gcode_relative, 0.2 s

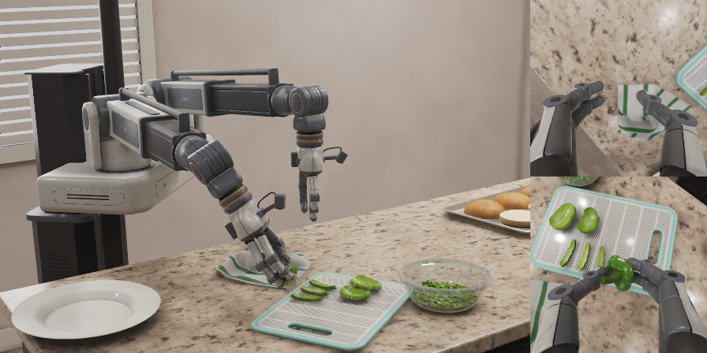R 555 -605 993, 55 -2 -83, 1 -100 3, 28, tips 0 -24 145, 12 19 147, -12 24 147. L 545 -282 1019, 0 1 -100, 32 -95 -1, 45, tips 0 34 145, 12 -29 146, -12 -29 146. Camera 858 -1912 1503, -24 94 -24, 97 24 -3

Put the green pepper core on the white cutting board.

T1 G91 G1 X19.3 Y-12.6 Z-18.3 A1.5 B-2.6 C-5.6 S13.2
T2 G91 G1 X-7.8 Y-22.5 Z-20.6 A0.3 B0.2 C2.2 S41.9
T2 M100 (thumb) 0.0 -4.9 -1.1
T2 M100 (index) 0.0 0.5 -0.5
T2 M100 (middle) 0.0 0.5 -0.5
